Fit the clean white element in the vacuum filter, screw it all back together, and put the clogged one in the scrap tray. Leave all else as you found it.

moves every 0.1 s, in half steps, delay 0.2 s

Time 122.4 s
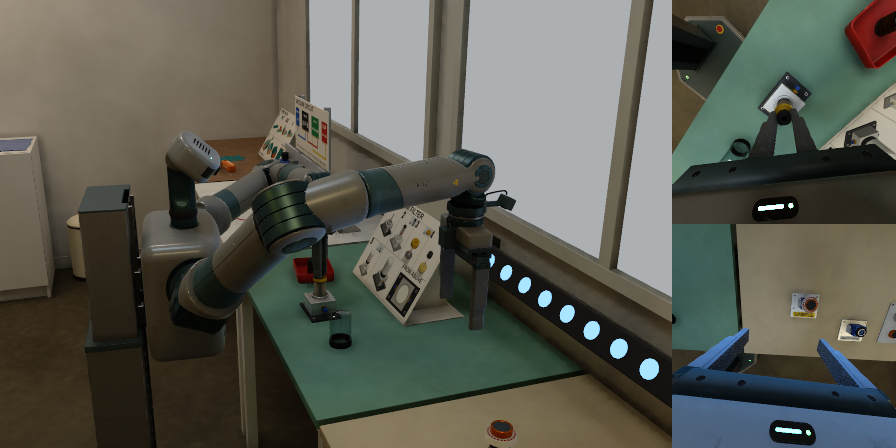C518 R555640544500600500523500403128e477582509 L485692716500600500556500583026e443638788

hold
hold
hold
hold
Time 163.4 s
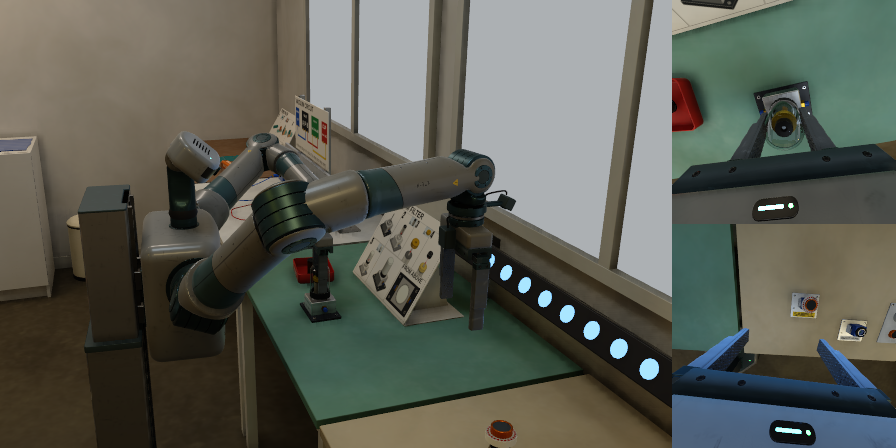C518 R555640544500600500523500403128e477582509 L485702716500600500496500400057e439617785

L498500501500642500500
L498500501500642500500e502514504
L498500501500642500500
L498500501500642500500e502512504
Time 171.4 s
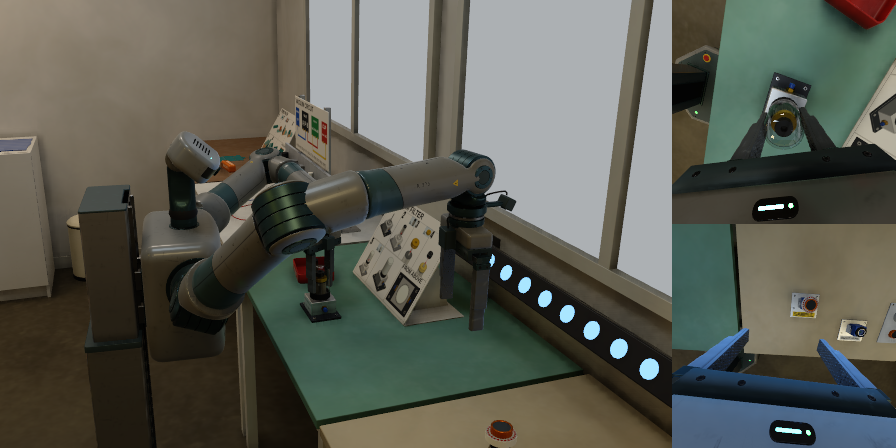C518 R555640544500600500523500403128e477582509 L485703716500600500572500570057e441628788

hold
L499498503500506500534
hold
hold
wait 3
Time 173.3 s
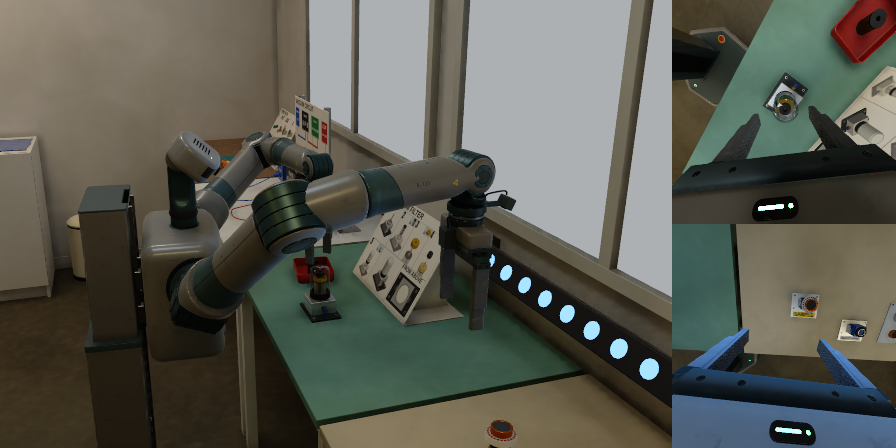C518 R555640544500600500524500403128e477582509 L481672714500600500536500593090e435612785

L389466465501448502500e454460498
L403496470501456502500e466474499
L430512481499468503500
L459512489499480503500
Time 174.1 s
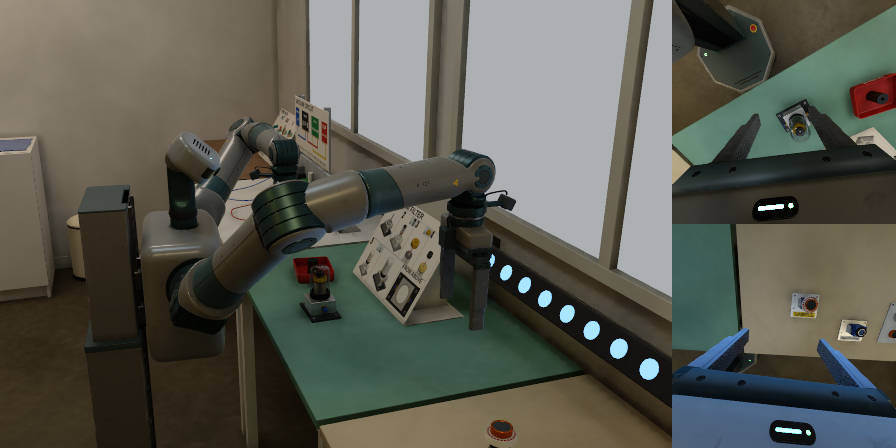C518 R555640544500600500524500403128e477582509 L461668708500600500503500600090e425604785

hold
hold
hold
hold
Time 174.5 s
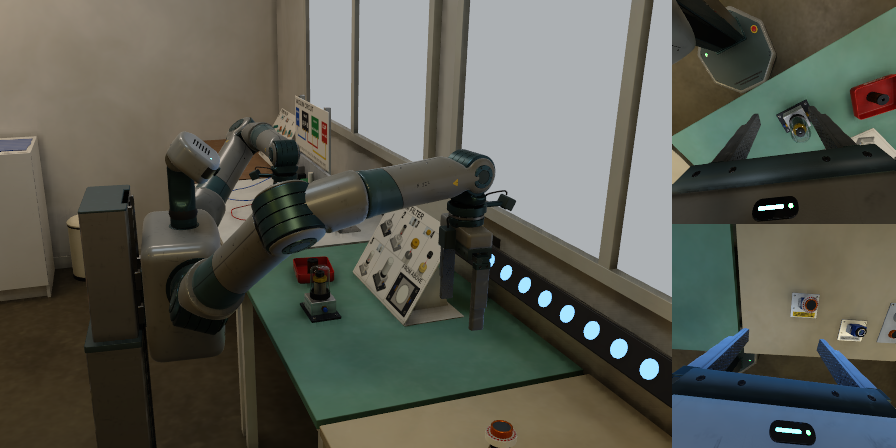C518 R555640544500600500524500403128e477582509 L461668708499600500503500600090e426604785

hold
hold
hold
hold
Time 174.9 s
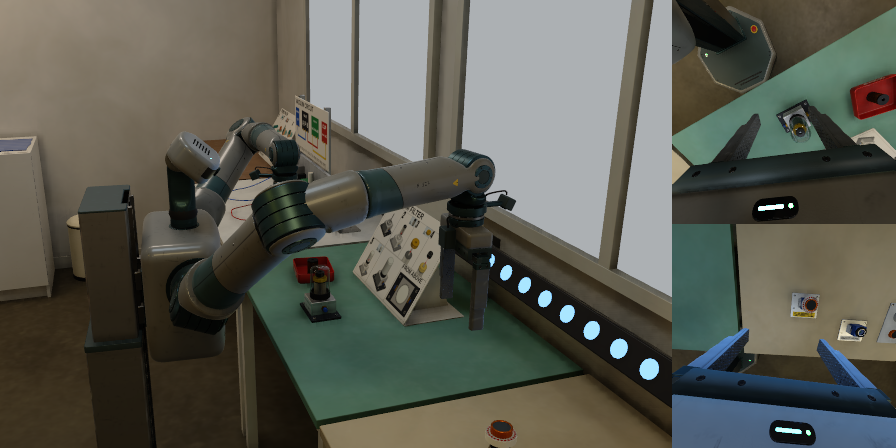C518 R555640544500600500524500403128e477582509 L461668708499600500503500600090e426604785

done
